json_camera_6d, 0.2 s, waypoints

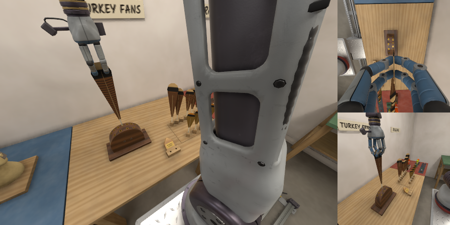R -246 -151 404, -2 75 66, -50 -58 64, 0, tips 18 -5 145, 18 6 145, -18 5 145, -18 -6 145. Base. Camera 590, 0 -76 -65
{"arm": {"position": [-0.246, -0.151, 0.404], "rotation": [-0.865, 0.322, -0.384, -0.501, -0.582, 0.641], "gripper": 0.000, "thumb": [0.018, -0.005, 0.145], "index": [0.018, 0.006, 0.145], "middle": [-0.018, 0.005, 0.145], "ring": [-0.018, -0.006, 0.145]}, "base": [0.000, 0.000, 0.000]}

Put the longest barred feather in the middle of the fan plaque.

{"arm": {"position": [-0.247, -0.148, 0.407], "rotation": [-0.867, 0.324, -0.379, -0.498, -0.578, 0.646], "gripper": 0.000, "thumb": [0.018, 0.022, 0.127], "index": [0.018, -0.033, 0.115], "middle": [-0.018, -0.032, 0.118], "ring": [-0.018, 0.030, 0.120]}, "base": [0.000, 0.000, 0.000]}
